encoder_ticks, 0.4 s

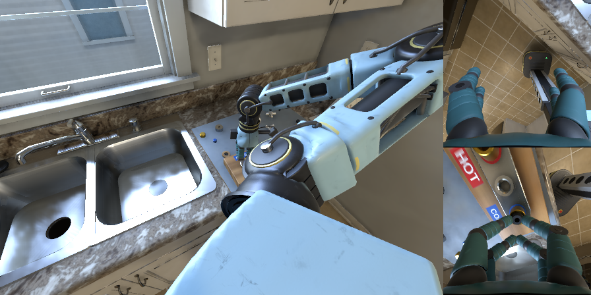R joints 54 138 -79 140 -83 61 64, 194 -456 103, 0 0 -100, -49 87 0, 12, tips 19 -14 130, 19 14 130, -19 4 128, -19 -8 129. L joints 4 120 21 117 -52 96 -56, 349 321 329, 0 0 -100, 0 -100 0, 112, tips 19 66 131, 19 -66 131, -19 -66 131, -19 66 131. Torso joints 781. Base. Head -63 47. Camera 87 -71 567, 31 -61 -73, -89 -45 0
2664,3614,1147,3638,1098,2742,2771,12,19,-14,130,19,14,130,-19,4,128,-19,-8,129,2093,3408,2284,3381,1453,3142,1408,112,19,66,131,19,-66,131,-19,-66,131,-19,66,131,781,0,0,2048,1332,2583

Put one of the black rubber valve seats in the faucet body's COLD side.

2663,3613,1147,3640,1097,2741,2773,25,19,-21,130,19,22,130,-19,17,130,-19,-17,130,2093,3408,2284,3381,1453,3142,1408,112,19,66,131,19,-66,131,-19,-66,131,-19,66,131,781,0,0,2048,1333,2583
